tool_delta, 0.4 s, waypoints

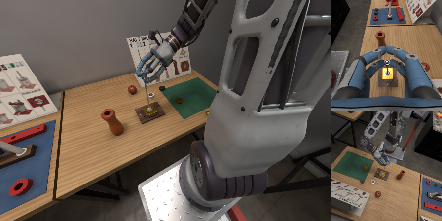R -93 246 399, -72 57 -39, -47 0 88, 0, tips 18 -7 146, 18 6 146, -18 13 147, -18 -12 147. Camera 483, 0 76 65, 100 0 0

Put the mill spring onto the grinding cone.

R492500506t500502499i500495498m500492497r500509497
